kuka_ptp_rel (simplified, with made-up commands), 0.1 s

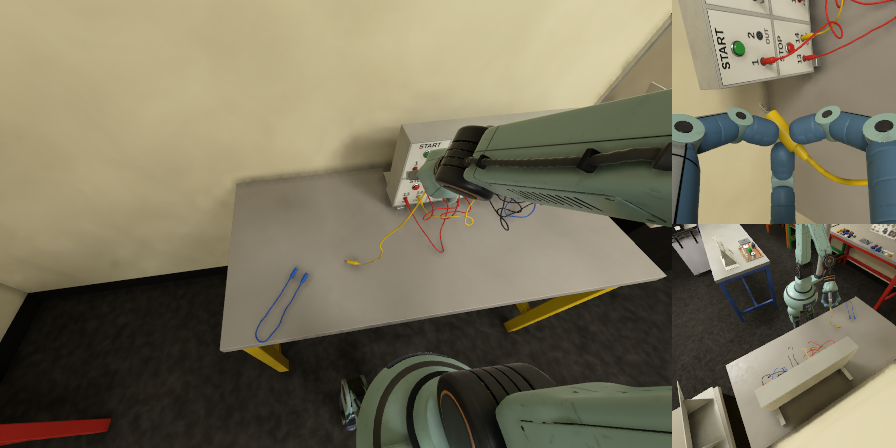R joints 2 -13 140 -63 16 -83, 417 -80 363, 63 -27 -73, -49 58 -65, 10, tips 0 -13 131, 12 6 132, -12 5 132. Torso joints 320. Base. Head -9 54. Camera 40 197 762, 58 -9 -81, -15 -99 0

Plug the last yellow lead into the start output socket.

PTP_REL {A1 -0.11, A2 -0.04, A3 0.03, A4 -0.09, A5 0.09, A6 0.15}
GRIP(0.0)
SET_base({forward -1.9, left -5.3, turn_left -0.01})
